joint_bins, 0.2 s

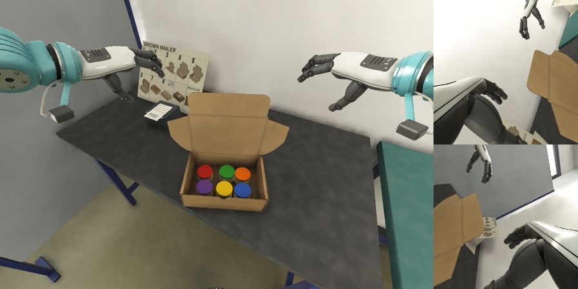R joints 137 68 -124 122 70 -20 15, 530 -205 1168, 57 16 -81, 49 73 49, 84, tips 15 -3 124, 21 96 126, 4 96 126. L joints 136 70 -123 122 74 -21 10, 530 210 1168, 57 -16 -81, -48 73 -49, 83, tips 15 3 124, 21 -95 125, 4 -96 125. Torso joints 318. Base. Head 4 46. Camera 145 5 1374, 69 5 -72, 7 -100 0

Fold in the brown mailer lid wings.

113 123 143 112 222 125 18 221 128 128 128 128 128 128 128 128 128 115 121 140 112 217 126 25 221 128 128 128 128 128 128 128 128 128 128 128 128 128 128 128
